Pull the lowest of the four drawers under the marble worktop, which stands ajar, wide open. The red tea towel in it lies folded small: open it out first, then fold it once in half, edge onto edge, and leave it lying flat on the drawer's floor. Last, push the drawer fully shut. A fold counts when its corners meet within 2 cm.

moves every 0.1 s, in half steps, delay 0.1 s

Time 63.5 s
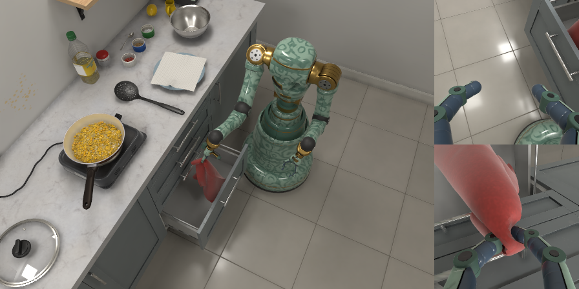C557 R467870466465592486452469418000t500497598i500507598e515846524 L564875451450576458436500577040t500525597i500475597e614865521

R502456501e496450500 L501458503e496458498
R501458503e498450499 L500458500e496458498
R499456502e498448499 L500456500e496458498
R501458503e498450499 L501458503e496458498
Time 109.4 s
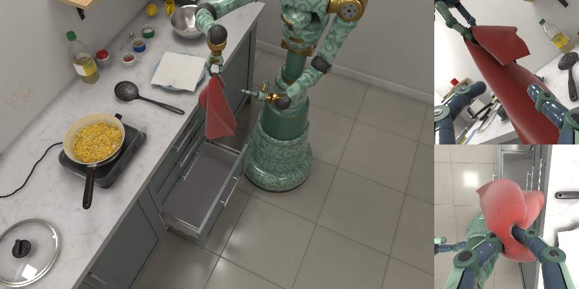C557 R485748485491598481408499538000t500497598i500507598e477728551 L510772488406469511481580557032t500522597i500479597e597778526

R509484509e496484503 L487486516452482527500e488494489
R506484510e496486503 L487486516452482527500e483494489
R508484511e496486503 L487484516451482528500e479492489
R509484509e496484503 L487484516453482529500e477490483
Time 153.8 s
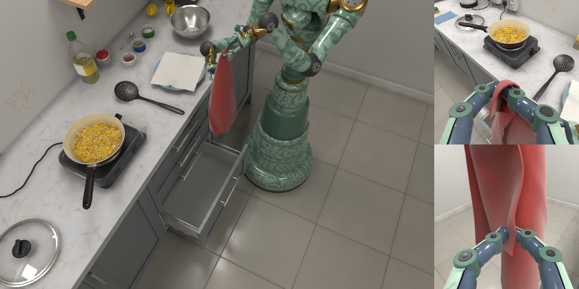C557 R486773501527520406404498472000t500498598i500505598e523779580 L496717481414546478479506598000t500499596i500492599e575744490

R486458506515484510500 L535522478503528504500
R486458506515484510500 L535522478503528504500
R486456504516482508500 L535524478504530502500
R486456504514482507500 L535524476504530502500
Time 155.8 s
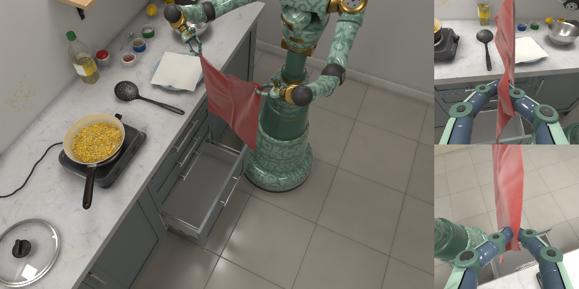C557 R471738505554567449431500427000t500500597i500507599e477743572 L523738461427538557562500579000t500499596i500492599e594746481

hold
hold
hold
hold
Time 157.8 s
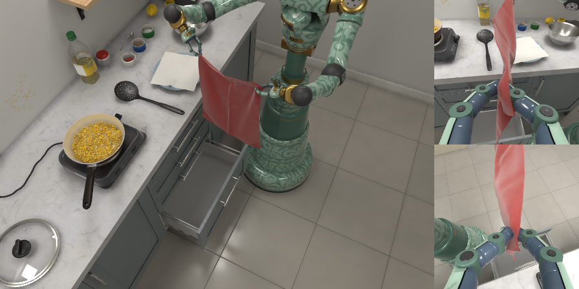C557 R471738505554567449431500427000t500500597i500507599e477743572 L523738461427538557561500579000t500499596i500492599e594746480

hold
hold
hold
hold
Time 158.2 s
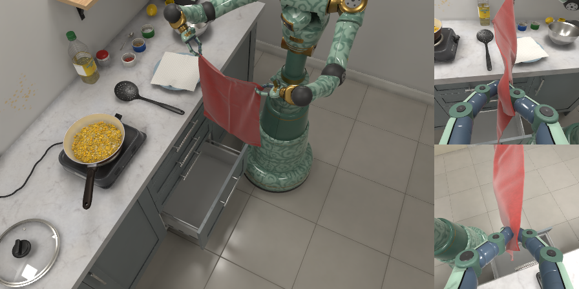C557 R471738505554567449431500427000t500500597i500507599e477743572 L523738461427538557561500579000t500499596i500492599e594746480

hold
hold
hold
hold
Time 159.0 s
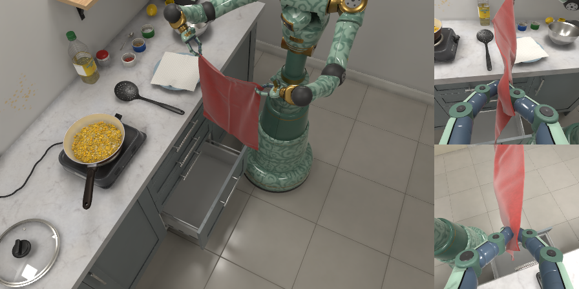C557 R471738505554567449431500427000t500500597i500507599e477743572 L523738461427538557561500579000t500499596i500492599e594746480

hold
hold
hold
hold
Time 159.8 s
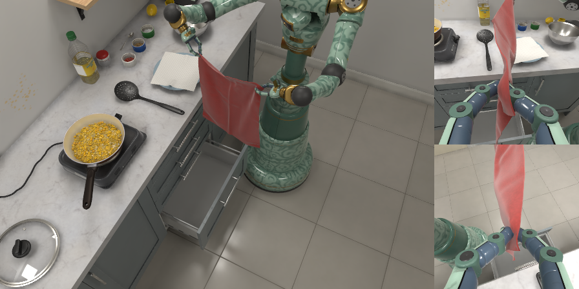C557 R471738505554567449431500427000t500500597i500507599e477743572 L523738461427538557561500579000t500499596i500492599e594746480

hold
hold
hold
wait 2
R510490494500506500500e496492503 L497516510502494505500
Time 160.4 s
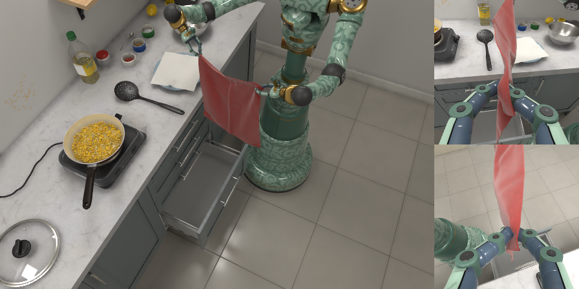C557 R471738505554567449431500427000t500500597i500507599e477743572 L523738461427538557561500579000t500499596i500492599e594746480

R516484483498514499500e494488508 L490534519503488511500
R521478477496522498500e496492503 L484548526506482514500
R523474474496526498500 L478558529507478517500
R525474470496528498500 L477562531507476517500
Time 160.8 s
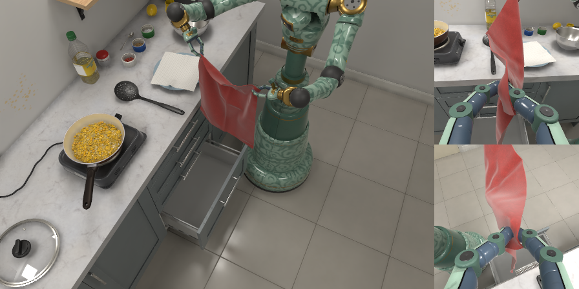C557 R474735501548566442423500436000t500500597i500507599e477741573 L520747464419529550553502585000t500499596i500492599e596758488

R525474470496528498500 L477562531507476517500
R525474470496528498500 L477562531507476517500
R525474470498528499500 L477562531507478517500
R525474470497526501500 L477562531507478517500
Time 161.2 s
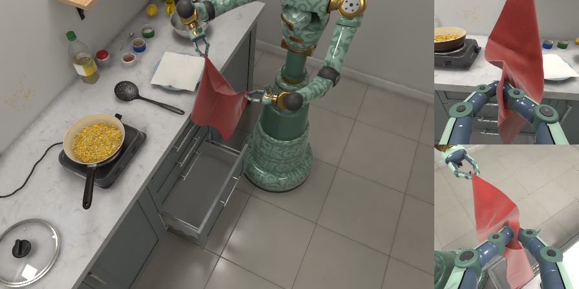C557 R478730494536564432411500454000t500500597i500507599e477741570 L514760471408516536537503593000t500499596i500492599e596769502

R525474470496526500500 L477562531509476518500
R524472472496528498500 L477562531507476517500
R523474474496526498500 L478558529506478514500
R518480478498520499500 L483546523505482512500
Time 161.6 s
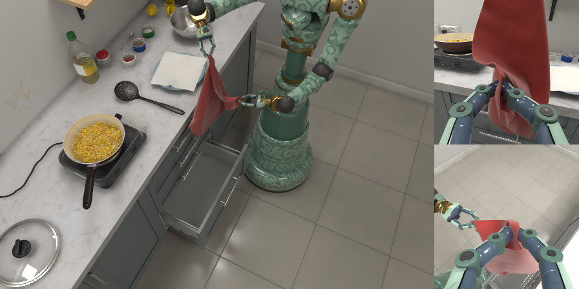C557 R482724487521562424404500473000t500500597i500507599e477740565 L508774477402502520520502598000t500499596i500492599e593775516

R515486485498514499500 L490530515504488509500
R511492492 L500516509t500488491i500526483
L507506504t500498497i500514492
L513500500t500514500i500495497
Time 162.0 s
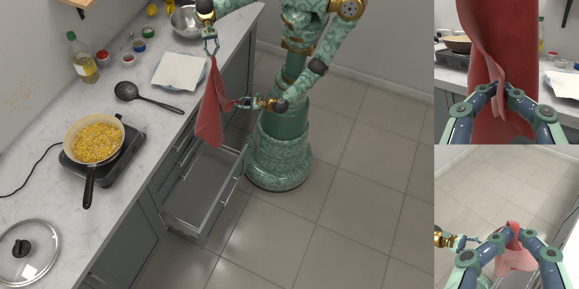C557 R484722484515561422402500481000t500500597i500507599e477740563 L506780479401497513513500599000t500499596i500492599e592775520

L518496500t500508501i500501498
L534486500500498500500t500519501i500489498
L550474499499496497500t500507500i500494500
L557468499500496496500t500511500i500488500
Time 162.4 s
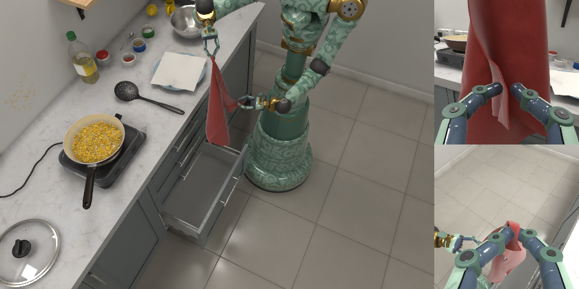C557 R484722484516561422402500481000t500500597i500507599e477740563 L511778479401497512512500599014t500514597i500489597e598777522

L553460499500496496500t500503500i500494501
L532444503499494493500t500507500i500491500
L511430510499494493500
L498424512499494493500
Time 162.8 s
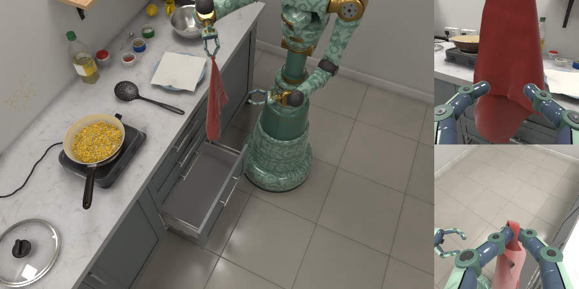C557 R484722484515561422402500481000t500500597i500507599e477740563 L519768479400502508508500600030t500521597i500480597e604779522

L491426513500494491500i500498500
L492442511499496493500
L496460507500498496500
L500478504
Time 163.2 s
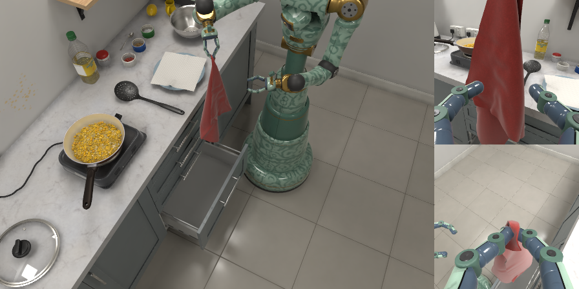C557 R484722484515561422402500481000t500500597i500507599e477740563 L517755481400508504504500600036t500523596i500477597e602778519

hold
hold
hold
hold
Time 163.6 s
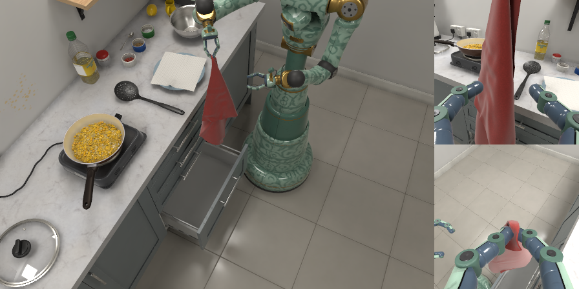C557 R484722484516561422402500481000t500500597i500507599e477740563 L517753482400509504504499600036t500523596i500477597e601778519

hold
hold
hold
hold
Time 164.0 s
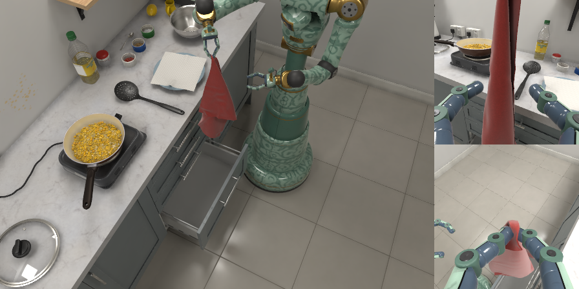C557 R484722484515561422402500481000t500500597i500507599e477740563 L517753482400509504504499600036t500523596i500477597e601778519

hold
hold
hold
hold
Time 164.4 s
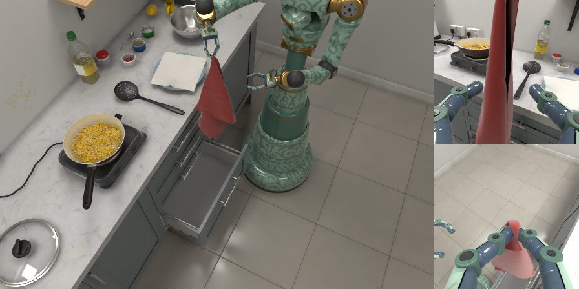C557 R484722484515561422402500481000t500500597i500507599e477740563 L517753482400509504504499600036t500523596i500477597e601778519

hold
hold
hold
hold
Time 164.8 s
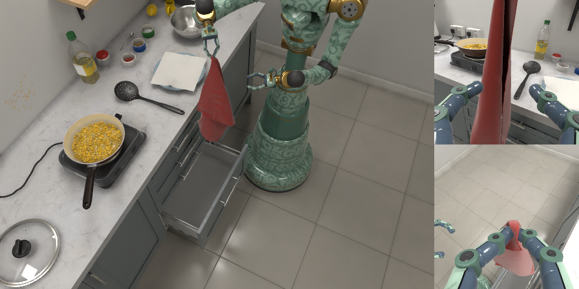C557 R484722484515561422402500481000t500500597i500507599e477740563 L517753482400509504504499600036t500523596i500477597e601778519

hold
hold
hold
hold
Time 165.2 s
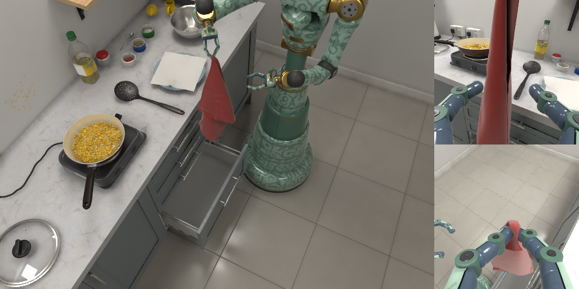C557 R484722484515561422402500481000t500500597i500507599e477740563 L517753482400509504504499600036t500523596i500477597e601778519

hold
hold
hold
hold
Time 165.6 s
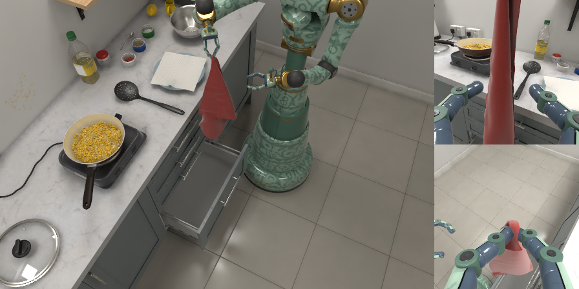C557 R484722484515561422402500481000t500500597i500507599e477740563 L517753482400509504504499600036t500523596i500477597e601778519

hold
hold
hold
hold
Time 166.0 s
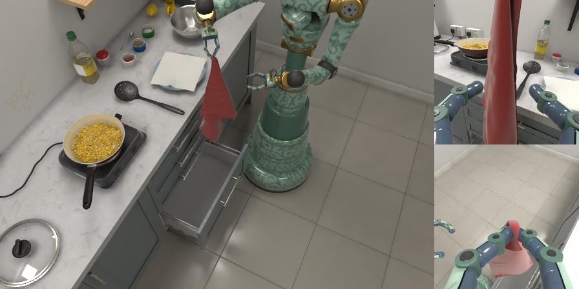C557 R484722484515561422402500481000t500500597i500507599e477740563 L517753482400509504504499600036t500523596i500477597e601778519

hold
hold
hold
hold
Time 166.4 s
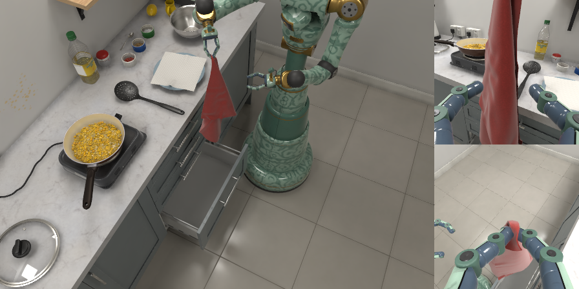C557 R484722484515561422402500481000t500500597i500507599e477740563 L517753482400509504504499600036t500523596i500477597e601778519

hold
hold
hold
hold
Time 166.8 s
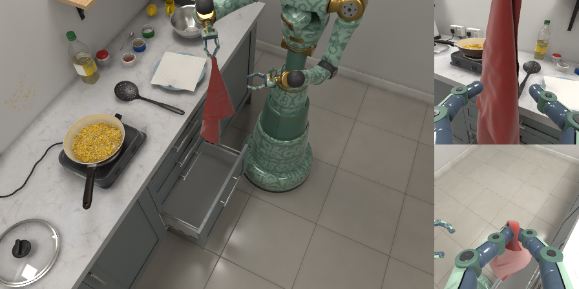C557 R484722484515561422402500481000t500500597i500507599e477740563 L517753482400509504504499600036t500523596i500477597e601778519

hold
hold
hold
hold
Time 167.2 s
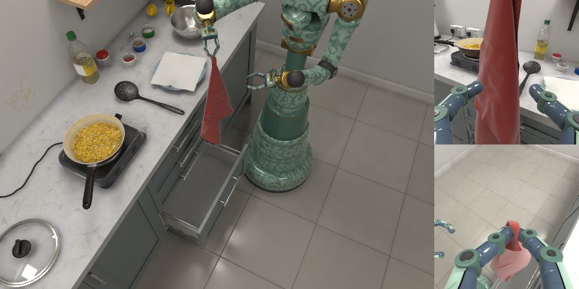C557 R484722484515561422402500481000t500500597i500507599e477740563 L517753482400509504504499600036t500523596i500477597e601778519

hold
hold
hold
hold
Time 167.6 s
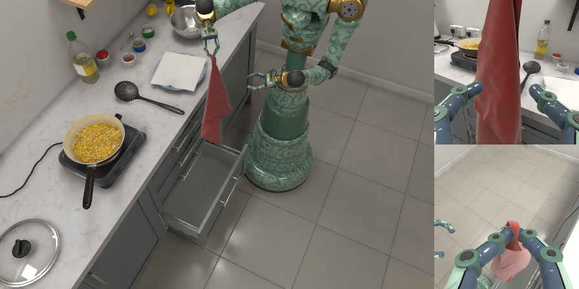C557 R484722484515561422402500481000t500500597i500507599e477740563 L517753482400509504504499600036t500523596i500477597e601778519

hold
hold
hold
hold
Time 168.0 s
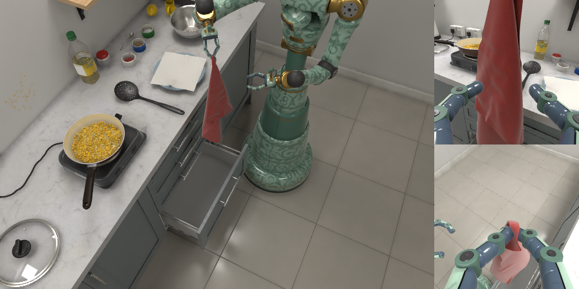C557 R484722484515561422402500481000t500500597i500507599e477740563 L517753482400509504504499600036t500523596i500477597e601778519

hold
hold
hold
hold
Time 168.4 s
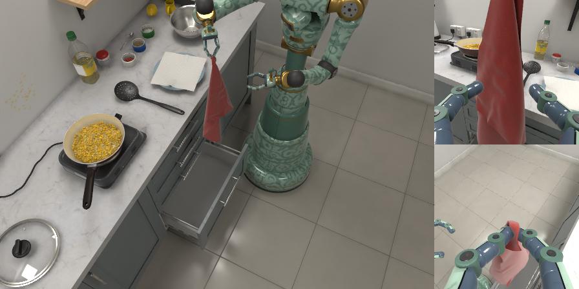C557 R484722484515561422402500481000t500500597i500507599e477740563 L517753482400509504504499600036t500523596i500477597e601778519

hold
hold
hold
hold
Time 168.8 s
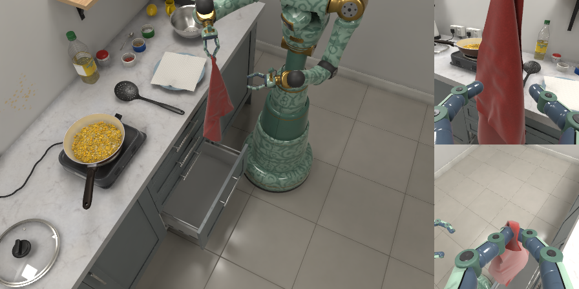C557 R484722484515561422402500481000t500500597i500507599e477740563 L517753482400509504504499600036t500523596i500477597e601778519

hold
hold
hold
hold
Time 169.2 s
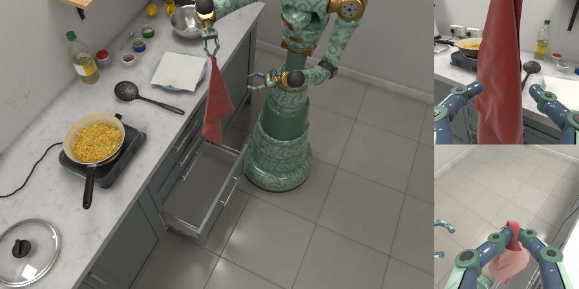C557 R484722484515561422402500481000t500500597i500507599e477740563 L517753482400509504504499600036t500523596i500477597e601778519

hold
hold
hold
hold
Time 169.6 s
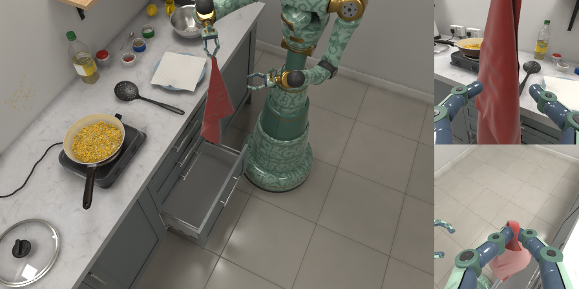C557 R484722484515561422402500481000t500500597i500507599e477740563 L517753482400509504504499600036t500523596i500477597e601778519

hold
hold
hold
hold
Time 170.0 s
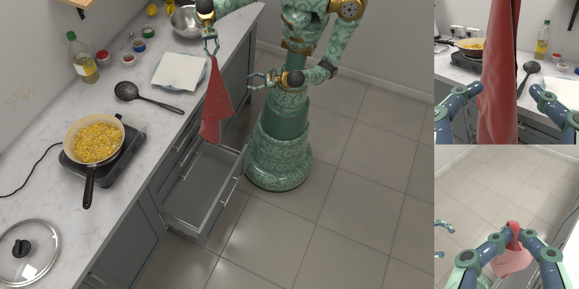C557 R484722484515561422402500481000t500500597i500507599e477740563 L517753482400509504504499600036t500523596i500477597e601778519

hold
hold
hold
hold
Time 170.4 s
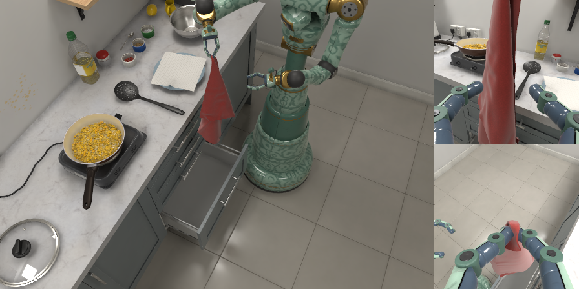C557 R484722484515561422402500481000t500500597i500507599e477740563 L517753482400509504504499600036t500523596i500477597e601778519

hold
hold
hold
hold
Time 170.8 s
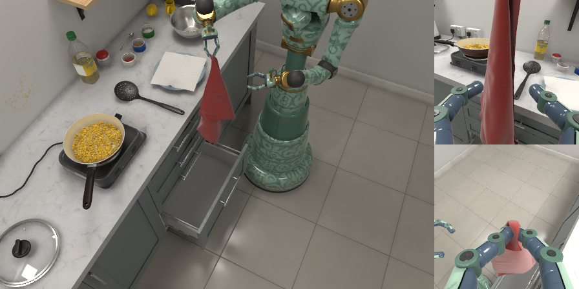C557 R484722484515561422402500481000t500500597i500507599e477740563 L517753482400509504504499600036t500523596i500477597e601778519

hold
hold
hold
hold
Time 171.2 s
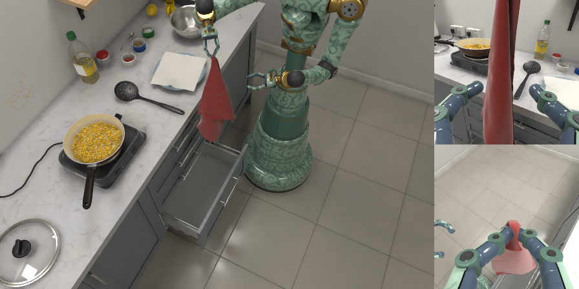C557 R484722484515561422402500481000t500500597i500507599e477740563 L517753482400509504504499600036t500523596i500477597e601778519

hold
hold
hold
hold
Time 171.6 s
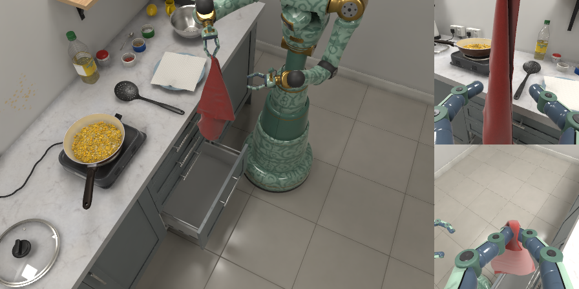C557 R484722484515561422402500481000t500500597i500507599e477740563 L517753482400509504504499600036t500523596i500477597e601778519

hold
hold
hold
hold
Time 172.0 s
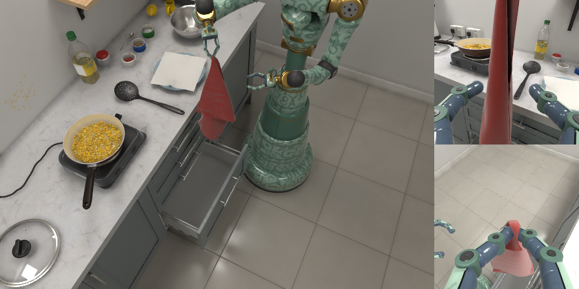C557 R484722484515561422402500481000t500500597i500507599e477740563 L517753482400509504504499600036t500523596i500477597e601778519

hold
hold
hold
hold
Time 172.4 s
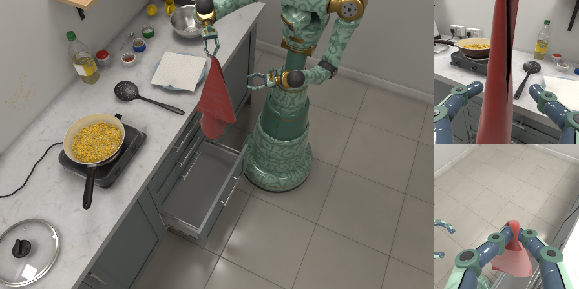C557 R484722484515561422402500481000t500500597i500507599e477740563 L517753482400509504504499600036t500523596i500477597e601778519

hold
hold
hold
hold
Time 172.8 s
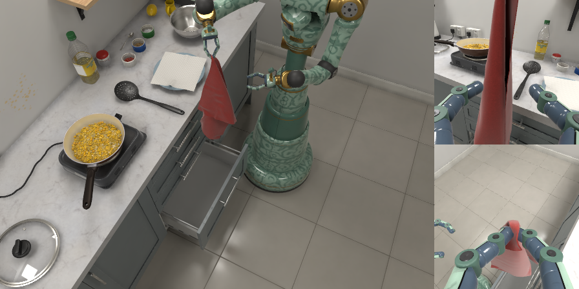C557 R484722484515561422402500481000t500500597i500507599e477740563 L517753482400509504504499600036t500523596i500477597e601778519

hold
hold
R504498502503496506500
R502500501506490514500
R503500499508484520500
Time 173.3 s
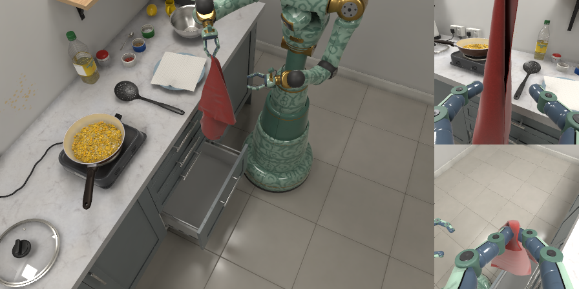C557 R484722484515563424402497478000t500500597i500507599e477739562 L517753482400509504504499600036t500523596i500477597e601778519

R504500500509480525500
R504500500511478526500
R502500501511476526500
R503500499510476528500
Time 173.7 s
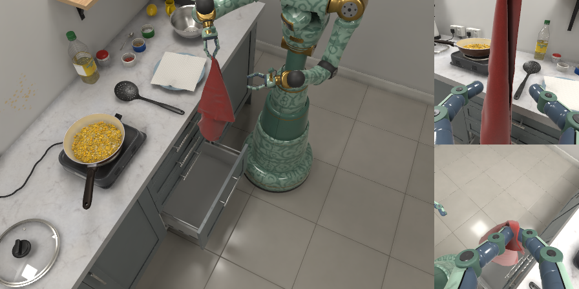C557 R484723484514571431409482463000t500500597i500507599e476735559 L517753482400509504504499600036t500523596i500477597e601778519

R504500500508476527500
R504500500508476527500
R504502500511478526500
R503502499511478526500
